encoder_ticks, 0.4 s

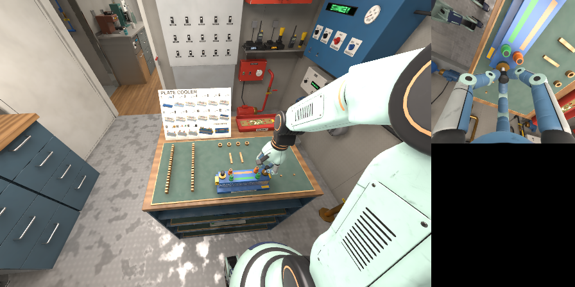R joints 8 9 127 1 40 -9, 361 -48 143, 0 0 -100, 100 1 0, 13, tips 0 -14 146, 14 8 146, -12 7 145. Torso joints 321. Base. Head -5 49. Camera 46 204 680, 66 -5 -75, -8 -100 0
2134,2149,3496,2058,2503,1946,13,0,-14,146,14,8,146,-12,7,145,321,0,0,2048,1996,2601

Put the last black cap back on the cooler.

2136,2153,3500,2058,2495,1944,0,0,-3,140,0,-2,137,2,-1,137,321,0,0,2048,1996,2601
